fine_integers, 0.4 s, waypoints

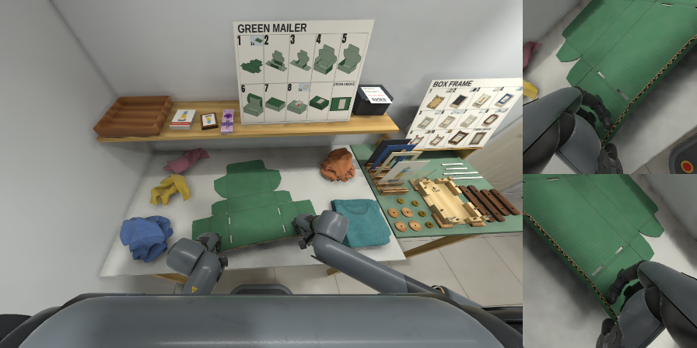R 335 -159 36, -25 -10 -96, 89 36 -27, 9, tips 18 28 108, 25 63 109, 6 44 75, -13 40 67. L 268 168 37, -27 -1 -96, -96 -1 27, 7, tips 17 -30 108, 25 -63 109, 6 -44 75, -13 -40 66. Base. Head 0 53. Camera 124 0 714, 60 0 -80, 0 -100 0
33530,-15896,3620,-16648,-24582,3393,906,1764,2787,10755,2543,6307,10868,560,4380,7508,-1310,4023,6691,26798,16758,3721,20856,-20567,-2819,743,1716,-2953,10770,2543,-6309,10882,560,-4383,7498,-1309,-4004,6627,0,0,0,-1,9256

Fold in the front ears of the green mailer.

33522,-15899,3624,-16649,-24582,3394,558,1770,3041,10657,2537,5840,10763,560,4380,7308,-1310,4023,6491,26795,16757,3730,20855,-20570,-2816,763,1716,-2853,10769,2473,-6239,10897,560,-4383,7550,-1306,-3980,6582,20,0,4,1,9256
